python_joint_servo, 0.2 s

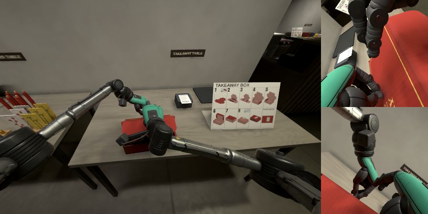R joints 47 28 -68 124 -12 -82 68, 483 16 1002, 52 7 -85, 84 11 53, 87, tips 15 -5 124, 24 98 126, 7 98 125, -10 40 66, -21 39 60. L joints 68 23 -60 64 86 -67 -45, 590 48 928, 1 0 -100, -27 96 0, 0, tips 15 -54 119, 24 -51 123, 5 -43 118, -10 -40 66, -21 -39 59. Torso joints 299. Base. Head -5 35. Camera 119 -8 1365, 77 -7 -63, -9 -100 1
right.servo_j([0.826, 0.494, -1.189, 2.157, -0.202, -1.428, 1.183])
right.gripper.move(0.087)
right.move_thumb(0.015, -0.005, 0.124)
right.move_index(0.024, 0.098, 0.126)
right.move_middle(0.007, 0.098, 0.125)
right.move_ring(-0.010, 0.040, 0.066)
right.move_little(-0.021, 0.039, 0.060)
left.servo_j([1.186, 0.403, -1.055, 1.118, 1.494, -1.173, -0.790])
left.gripper.move(0.000)
left.move_thumb(0.015, -0.054, 0.119)
left.move_index(0.024, -0.051, 0.123)
left.move_middle(0.005, -0.043, 0.118)
left.move_ring(-0.010, -0.040, 0.066)
left.move_little(-0.021, -0.039, 0.059)
torso.move(0.299)
base.move(0.000, 0.000, 0.000)
head.move(-0.086, 0.612)

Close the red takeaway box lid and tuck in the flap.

right.servo_j([0.810, 0.497, -1.198, 2.142, -0.222, -1.407, 1.196])
right.move_thumb(0.015, -0.004, 0.124)
right.move_index(0.024, 0.097, 0.125)
left.servo_j([1.182, 0.400, -1.057, 1.111, 1.493, -1.171, -0.795])
left.gripper.move(0.004)
left.move_thumb(0.015, -0.037, 0.125)
left.move_index(0.024, -0.056, 0.126)
left.move_middle(0.006, -0.057, 0.126)
